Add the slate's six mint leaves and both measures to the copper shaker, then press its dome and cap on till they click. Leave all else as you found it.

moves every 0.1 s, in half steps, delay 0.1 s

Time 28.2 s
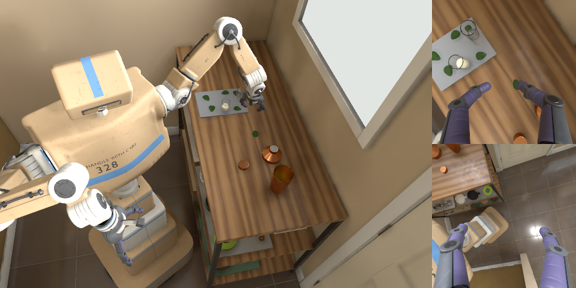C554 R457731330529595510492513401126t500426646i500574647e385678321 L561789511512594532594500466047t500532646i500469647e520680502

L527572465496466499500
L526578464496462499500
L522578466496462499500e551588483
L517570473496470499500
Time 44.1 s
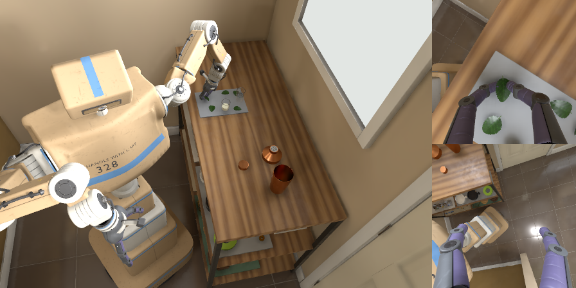C554 R458731330529595510492513401126t500426646i500574647e385678321 L506823558479595521569500572012t500513647i500484647e499705532

Lt500493499i500506499
Lt500498499i500501499
Lt500496498i500507497
Lt500496497i500509496
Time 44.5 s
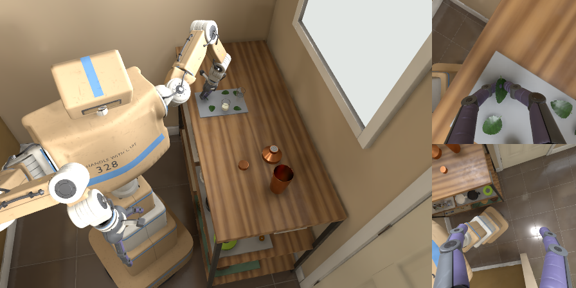C554 R458731330529595510492513401126t500426646i500574647e385678321 L505823557479595521569500572003t500507646i500488647e499705532

L499496497
L505476484500506500500t500495498i500508497
L514454471501512498500t500494498i500508497
L526446453501524498500
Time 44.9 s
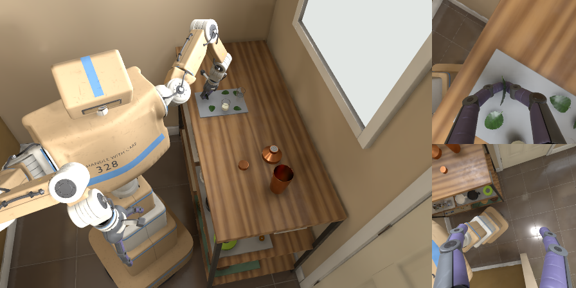C554 R458731331529595510492513401126t500426646i500574647e385678321 L507820555479595521571500570000t500506645i500493645e499704531

L534450436500532500500t500494498i500508497e502462482
L541456426500538500500t500493497i500510496
L544462426500540500500t500492496i500512495
L545464424500540500500t500492496
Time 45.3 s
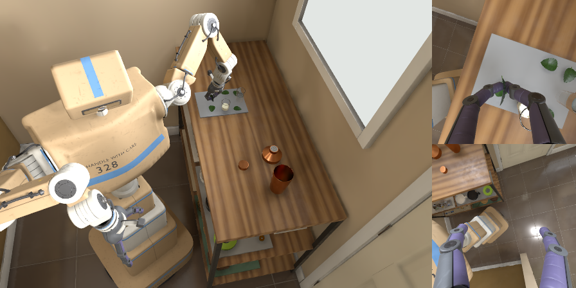C554 R458731330528595510492513401126t500426646i500574647e385678321 L514811544485595525584499555000t500505645i500492645e499695528

L546468422502538501500i500512495
L546470422503538499500
L545472420501540498500
L544474421500538500500
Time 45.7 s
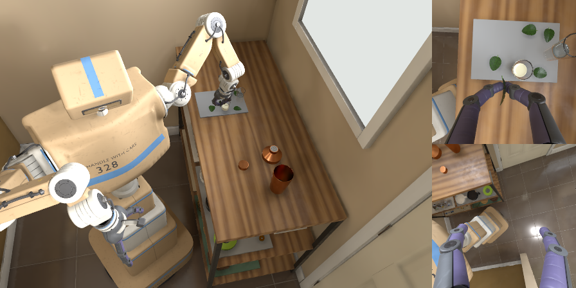C554 R458731330528595510492513401126t500426646i500574647e385678321 L525804526494595531597498526000t500505645i500493645e505691523

L544476421500538500500e539514485
L546476422501538498500
L546476422501540498500
L545478424500538500500e548518470
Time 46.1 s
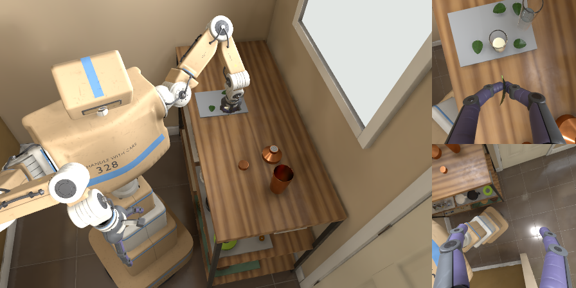C554 R458731330529595510492513401126t500426646i500574647e385678321 L536799510503595532600498498000t500505645i500493645e513693519

L546478422500538500500e551504454
L546480422501538498500e551488440
L545480420501538498500e548488438
L545482420501538498500t500493497i500510495e541486436
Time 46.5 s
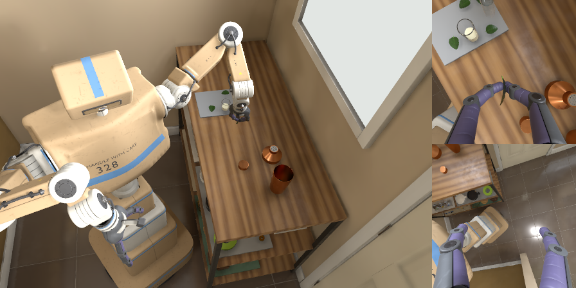C554 R458731330529595510492512401126t500426646i500574647e385678321 L547795494512594531595498470000t500505645i500493645e523693510

L546482422501538498500t500494497i500509496e535488439
L547482421500540500500t500493497i500510495e530492443
L547482421498540499500t500492497i500512495e526494445
L547484421499538497500t500491496i500513494
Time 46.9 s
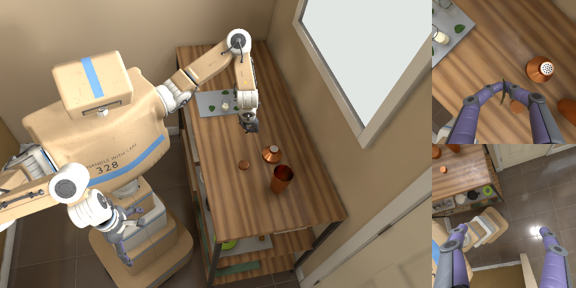C554 R458731330529595510492513401126t500426646i500574647e385678321 L557792477519594527583499445000t500505645i500493645e531691497

L547484421499538497500
L545484420500540500500
L546484422501540498500
L546486422499538497500e514502449
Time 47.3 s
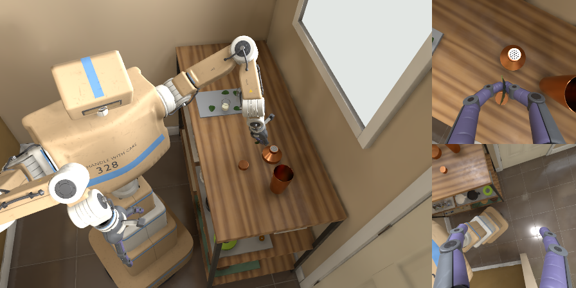C554 R458731330529595510492513401126t500426646i500574647e385677321 L568789460526594522565500424000t500505645i500493645e535688485

L547488421499538497500
L547490423498538499500
L548492422500540500500
L547496423501538498500
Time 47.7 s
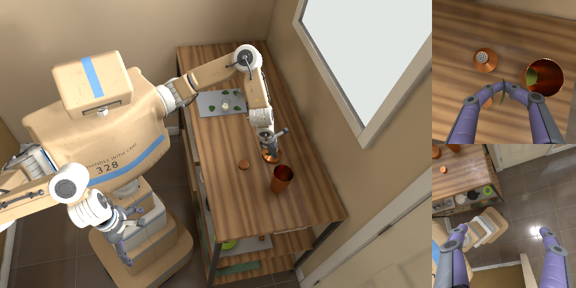C554 R458731330529595510492513401126t500426646i500574647e385677321 L579788443532594514541500409000t500505645i500493645e538688474

L544500426499536497500e513524454
L535510439499528497500e516532465
L528518456498520499500
L514510478
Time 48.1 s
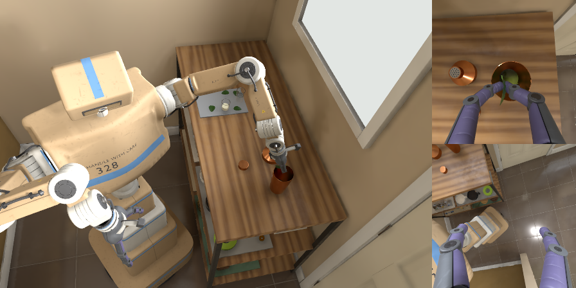C554 R458731330529595510492513401126t500426646i500574647e385678321 L588790428534594507519501402000t500505645i500493645e540692464

L502500494
L496496499t500493497i500511495
Lt500496498i500506497
Lt500497499i500505498
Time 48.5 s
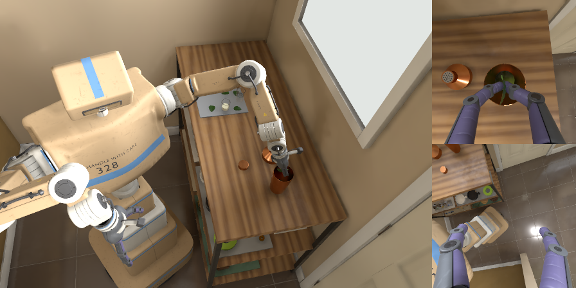C554 R458731330529595510492513401126t500426646i500574647e385677321 L590791427535594506516500401000t500505645i500493645e541694461

hold
hold
hold
hold
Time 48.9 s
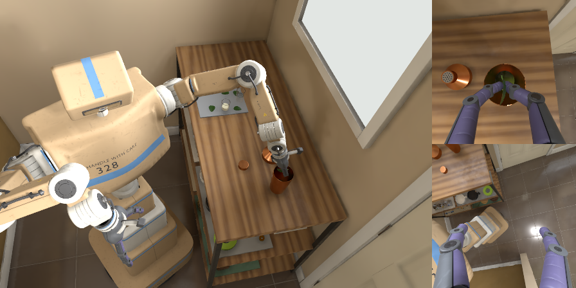C554 R458731330528595510492513401126t500426646i500574647e385678321 L590791427535594506516500401000t500505646i500492646e541694461

L496494502
hold
hold
hold
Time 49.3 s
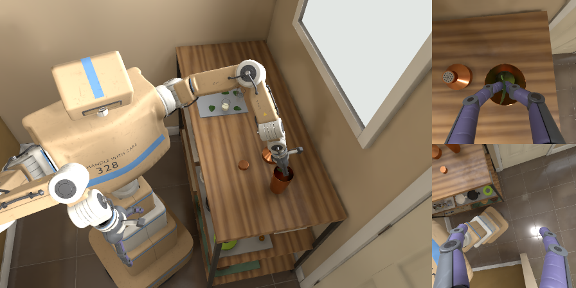C554 R458731330529595510492513401126t500426646i500574647e385678321 L590791427535594506516500401000t500505646i500492646e541694462

Lt500498499i500503499
Lt500499500i500501500
Lt500502500i500498500
Lt500504500i500496500
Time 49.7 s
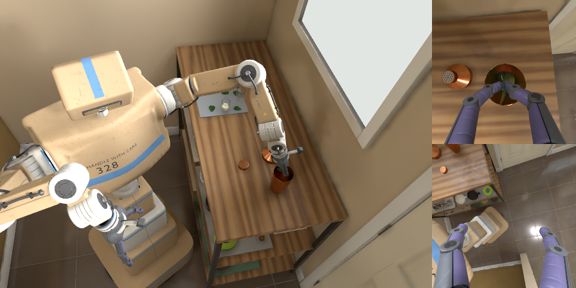C554 R458731330529595510492513401126t500426646i500574647e385678321 L590791427535594506516500401000t500506646i500491646e541694462

Lt500514500i500489500
Lt500523500i500477500
Lt500522500i500480500
Li500487500
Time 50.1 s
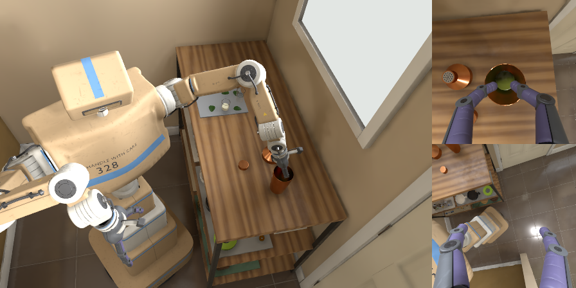C554 R458731330529595510492513401126t500426646i500574647e385678321 L590791427535594506516500401031t500524646i500476646e541694462

hold
hold
hold
hold
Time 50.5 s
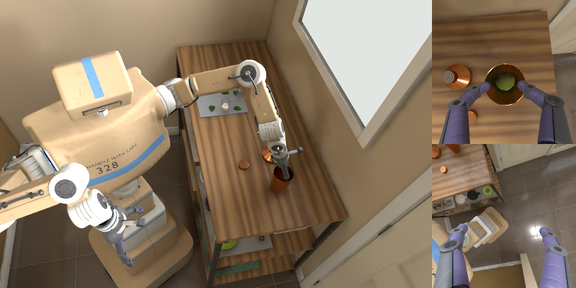C554 R458731330529595510492513401126t500426646i500574647e385678321 L590791427535594506516500401048t500533646i500468646e541694462

L491490513
L483476537
L474472566500498500500
L464482591
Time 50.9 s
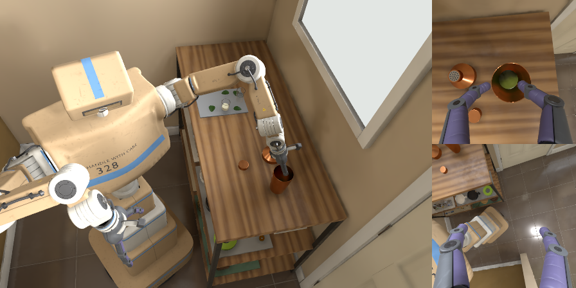C554 R458731330528595510492513401126t500426646i500574647e385678321 L588788432535593505516500401048t500533646i500468646e540692466

L458494604501496503500
L456502608
L456506608501496503500
L456510608501496503500
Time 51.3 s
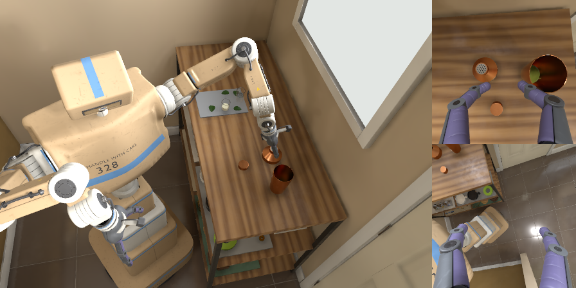C554 R458731330529595510492513401126t500426646i500574647e385678321 L579788453534594506518499402048t500533646i500468646e537693487

L456512605e456520593
L455514606502498504500e445494574
L454514611502496504500e437470557
L455516606502496504500
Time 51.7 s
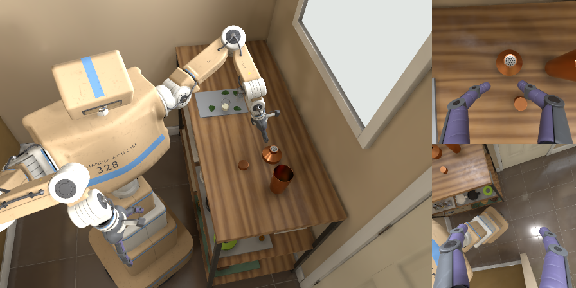C554 R458731330528595510492513401126t500426646i500574647e385678321 L570791474532595505520499402048t500533646i500468646e527696509

L455516606501496503500
L457518606501496503500
L456518608501496503500
L456518608499496504500
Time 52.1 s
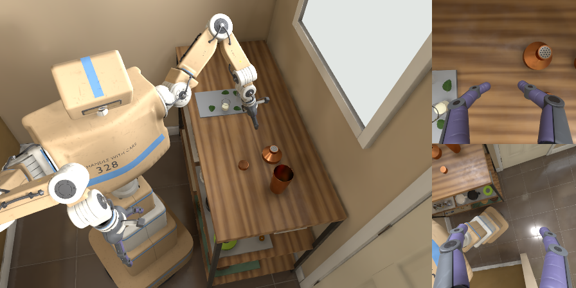C554 R458731330529595510492513401126t500426646i500574647e385678321 L563795493530595506522499402049t500533646i500468646e513690518

L456520605
L456522605501498503500
L457520603501498503500
L457520603501496503500
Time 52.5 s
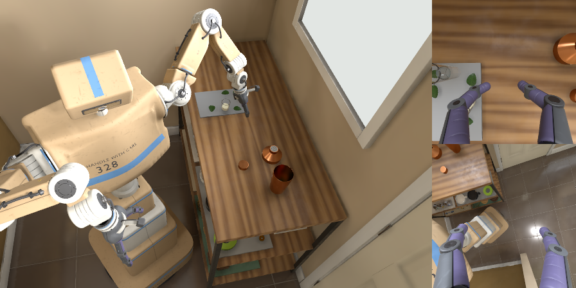C554 R458731330529595510492513401126t500426646i500574647e385678321 L553800518528596506524499403049t500533646i500468646e501688523

L456522605501496503500
L457522603501498503500
L457522603501498503500
L457524603501496503500
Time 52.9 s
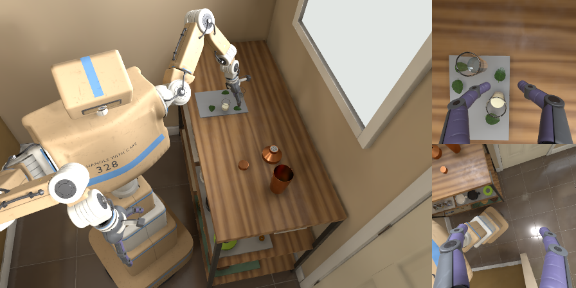C554 R458731330529595510492513401126t500426646i500574647e385678321 L545805537526596506526499403049t500533646i500468646e495691527

L459526600501496503500
L458526601501496503500
L462528592
L469528577
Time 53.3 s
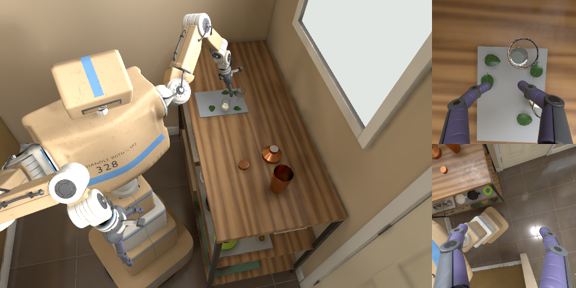C554 R458731330529595510492513401126t500426646i500574647e385678321 L537811559524597506528499404049t500533646i500468646e492698531

L478520555
L489508524
L495500504502498501500
hold
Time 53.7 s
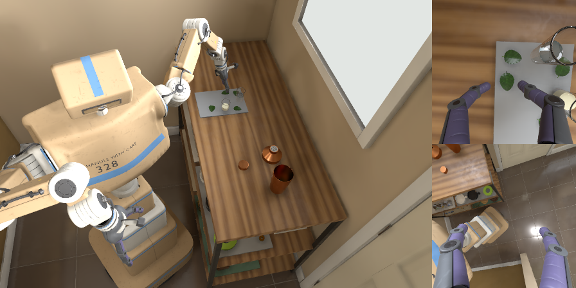C554 R458731331529595510492513401126t500426646i500574647e385678321 L532816571523597506528500404049t500533646i500468646e491705534

L498496499
hold
hold
hold
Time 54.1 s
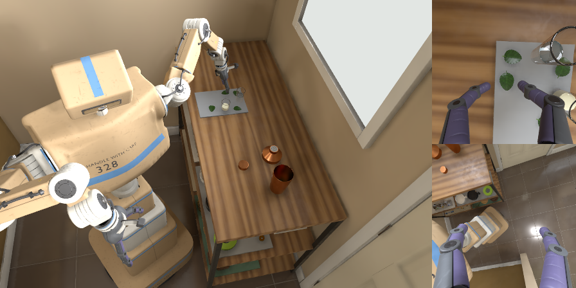C554 R458731330529595510492513401126t500426646i500574647e385678321 L532816570523597507529500404049t500533646i500468646e492705534

hold
hold
L498498499
hold
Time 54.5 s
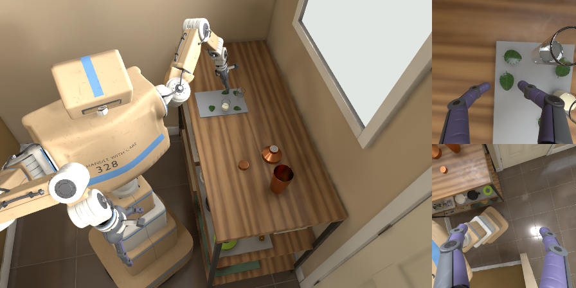C554 R458731330529595510492513401126t500426646i500574647e385678321 L532816570523597507529500404049t500533646i500468646e492705534

hold
hold
L501512498500498500500
L504526498498496499500
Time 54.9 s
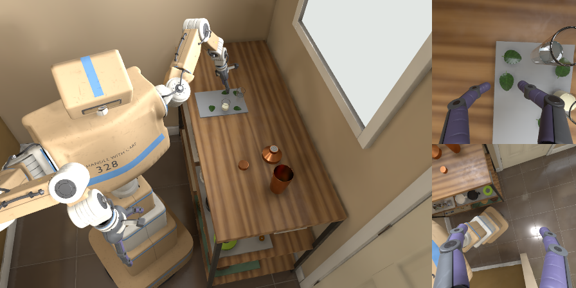C554 R458731330529595510492513401126t500426646i500574647e385678321 L532816570523597507529500404049t500533646i500468646e492705534

L506530499499494497500
L503526499
L500514500
hold
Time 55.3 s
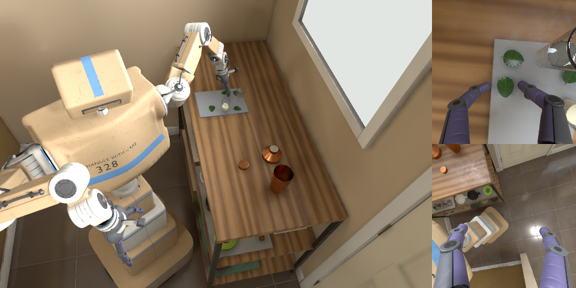C554 R458731330529595510492513401126t500426646i500574647e385678321 L534823570524597507532499405049t500533646i500468646e493710535

hold
hold
Lt500495500i500504500
hold
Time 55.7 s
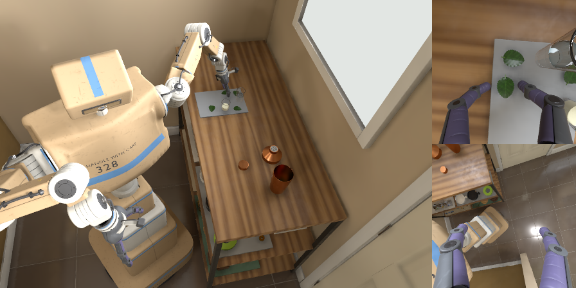C554 R458731330529595510492513401126t500426646i500574647e385678321 L534823570524597508532500405049t500533646i500468646e493711535

Lt500495500i500505500
Lt500495500i500504500
Lt500495500i500504500
Lt500495500i500504500
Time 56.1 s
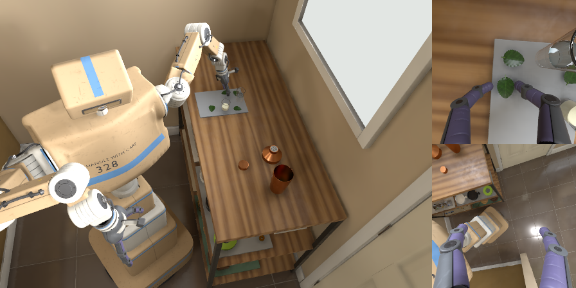C554 R458731330529595510492513401126t500426646i500574647e385678321 L534823570524597508532500405036t500526646i500473646e493711535

Lt500495500i500504500
Lt500495500i500504500
Lt500495500i500504500
Lt500495500i500504500
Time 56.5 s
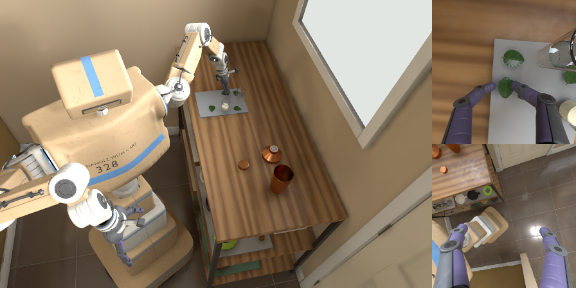C554 R458731330529595510492513401126t500426646i500574647e385678321 L534823570524597508532500405025t500519646i500478646e493711535

Lt500495500i500504500
Lt500495500i500504500
Lt500495500i500504500
Lt500495500i500504500
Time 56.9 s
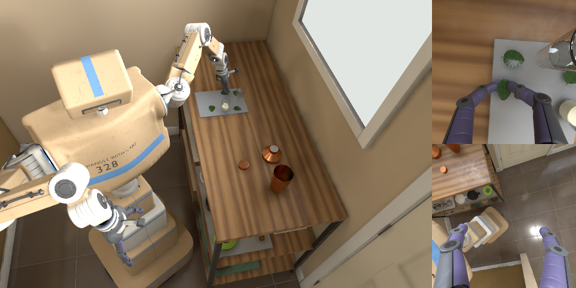C554 R458731330529595510492513401126t500426646i500574647e385678321 L534823570524597508532500405015t500514646i500482646e493711535

Lt500495500i500504500
Lt500495500i500504500
Lt500495500i500504500
Lt500501500i500504500
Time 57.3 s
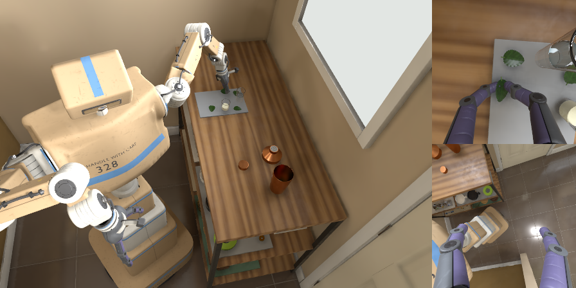C554 R458731330529595510492513401126t500426646i500574647e385678321 L534823570524597508532500405005t500508646i500486646e493711535

Lt500498499i500503499
Lt500494497i500509496
Lt500490495i500513494
L496500502t500490495i500513494
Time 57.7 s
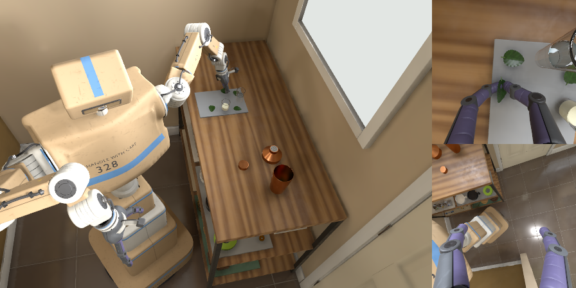C554 R458731330529595510492513401126t500426646i500574647e385678321 L534823570524597508532500405000t500505645i500490646e493711535

Le496508502
Li500512495
hold
hold
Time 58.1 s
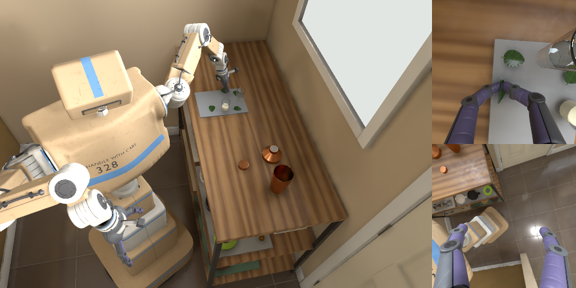C554 R458731330529595510492513401126t500426646i500574647e385678321 L534823570524597507532499405000t500504644i500491645e492712535

L494468494
L495438485
L501414465501502498500
L508410443e484418473
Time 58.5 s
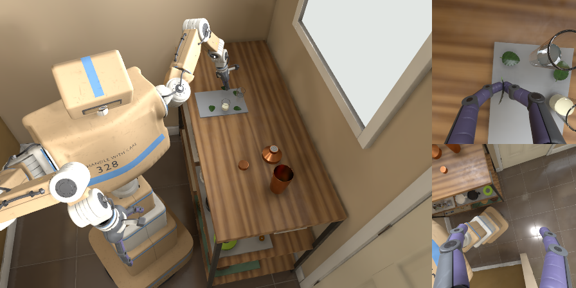C554 R458731331528595510492513401126t500426646i500574647e385678321 L534815568524597508532500405000t500504644i500492645e491705534

L516414427499504497500e495416463
L523426417499504497500e509424456
L531438405499504497500
L533448402497504498500
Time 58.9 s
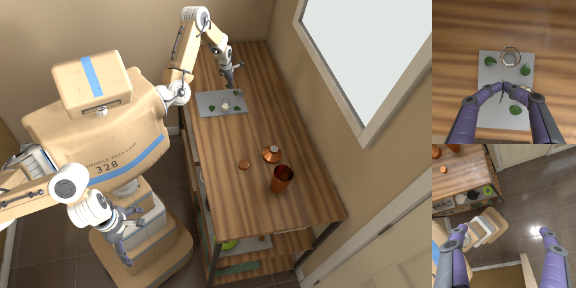C554 R458731330529595510492513401126t500426646i500574647e385678321 L538798553525596509530501405000t500504644i500492645e491688526

L535454399497504498500
L535462399499504497500
L537468395499504497500
L537472395499504497500t500493497i500508496e518482476
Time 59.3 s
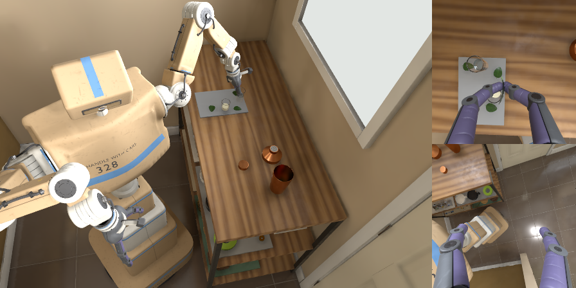C554 R458731330529595510492513401126t500426646i500574647e385678321 L546790531527596508527500404000t500504644i500492645e493677518

L537474395499504497500t500492497i500510496
L537476395499504497500t500496498i500505498
L537482395t500498499i500502499e541498477
L538486394499504497500i500503499e544518495
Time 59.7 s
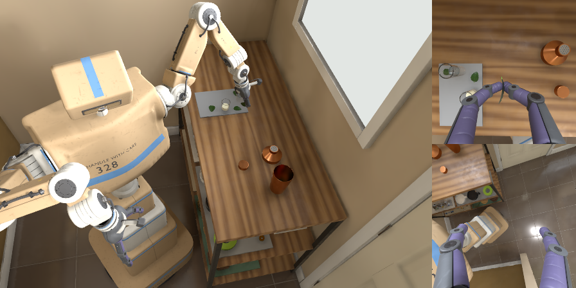C554 R458731330529595510492513401126t500426646i500574647e385678321 L555785509529595508525501403000t500504645i500491645e499674511

L540488395498504496500e550532504
L540488395498504496500e560526484
L541490393499504497500e572518459
L542492391501504496500
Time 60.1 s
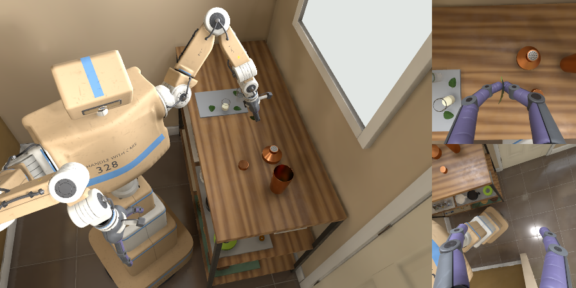C554 R458731331529595510492512401126t500426646i500574647e385678321 L564783487530595507522500403000t500504645i500490645e510678509

L543494390
L541496393499504497500t500497499i500505498
L539500392499504497500
L539502392498504496500e547506402
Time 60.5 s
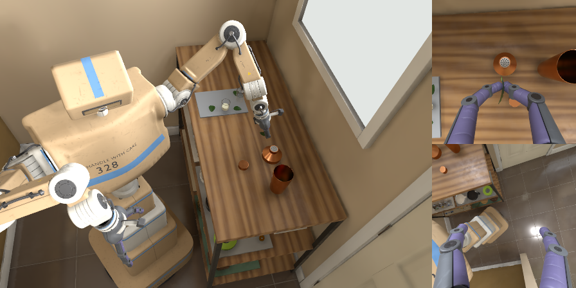C554 R458731330529595510492512401126t500426646i500574647e385678321 L574783464532594507520501402000t500504645i500490645e525680495

L538504394498506496500t500496498i500506498e542514406
L541506393499506494500t500495498i500508497e541528412
L543512394t500494497i500509496e542542417
L538518401498504496500t500493496i500511495e538550420
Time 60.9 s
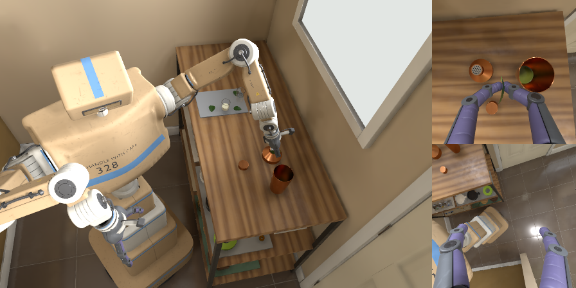C554 R458731330529595510492513401126t500426646i500574647e385678321 L583785442534594507518501402000t500504645i500491645e534684476

L528524420t500492496i500512495e526542431
L520526444e517534442
L509514472499502497500i500512495
hold
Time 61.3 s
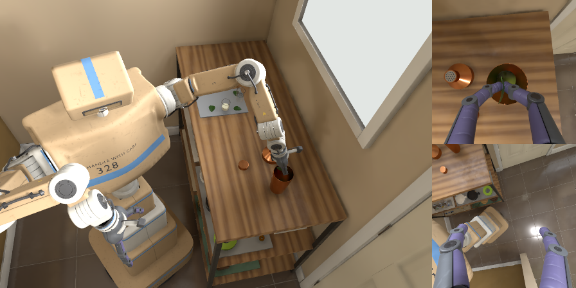C554 R458731330529595510492513401126t500426646i500574647e385678321 L589791427535594506517500401000t500503645i500491645e540692461

L497496501t500494497i500510496
Lt500497499i500505498
Lt500498500i500504499
Lt500498499
